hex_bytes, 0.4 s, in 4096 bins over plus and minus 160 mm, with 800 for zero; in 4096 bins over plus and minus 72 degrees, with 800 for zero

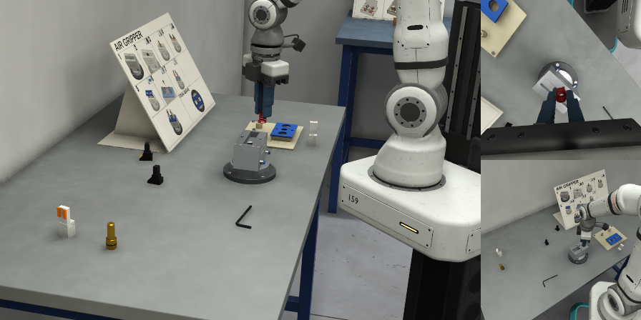R 72 524 1604, 1 100 0, 59 0 -80, 17. Base. Camera 681, 1 37 93, 100 -4 0

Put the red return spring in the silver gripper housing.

70B7797FC800800800ED5800800800
